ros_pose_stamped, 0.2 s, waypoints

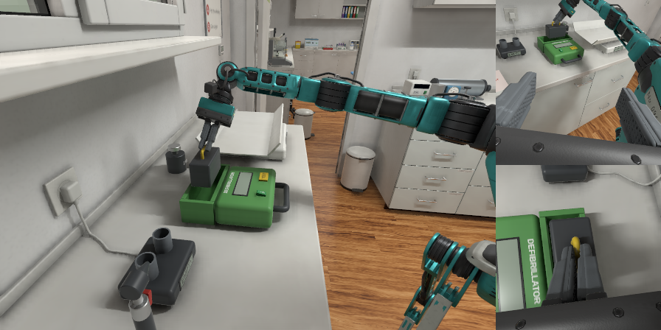R 505 -647 178, 55 26 -80, 68 -69 25, 7. L 268 93 384, 12 -95 -28, -99 -12 -2, 94. Camera 815 -53 468, -54 -70 -46, -80 61 1
right_pose: {position: {x: 0.5048, y: -0.6474, z: 0.1784}, orientation: {x: -0.862, y: -0.395, z: -0.319, w: 0.003}}
right_gripper: {position: 0.0074}
left_pose: {position: {x: 0.2677, y: 0.0927, z: 0.3843}, orientation: {x: 0.595, y: -0.536, z: 0.454, w: 0.390}}
left_gripper: {position: 0.0940}

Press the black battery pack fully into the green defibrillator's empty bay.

right_pose: {position: {x: 0.5039, y: -0.6469, z: 0.1604}, orientation: {x: -0.862, y: -0.394, z: -0.320, w: 0.003}}
right_gripper: {position: 0.0002}
left_pose: {position: {x: 0.2677, y: 0.0931, z: 0.3842}, orientation: {x: 0.595, y: -0.536, z: 0.454, w: 0.390}}
